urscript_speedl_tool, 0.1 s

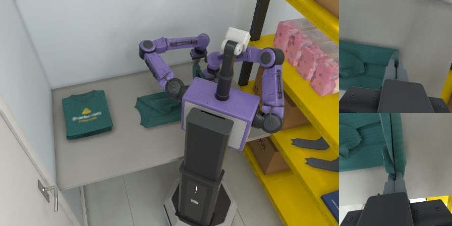R 235 1197 1287, -5 100 6, 95 3 31, 5. L 167 1197 1503, -12 96 25, 95 4 31, 7. Base. Camera 1423, 0 75 67, 100 0 0

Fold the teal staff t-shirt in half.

speedl(in_tool([0.004, 0.013, 0.002, 0.00, 0.00, 0.00]), a=5) # right
rq_move(237) # right
speedl(in_tool([0.004, 0.022, -0.008, 0.00, 0.00, 0.00]), a=5) # left
rq_move(239) # left
set_base([-0.008, 0.000, 0.06])
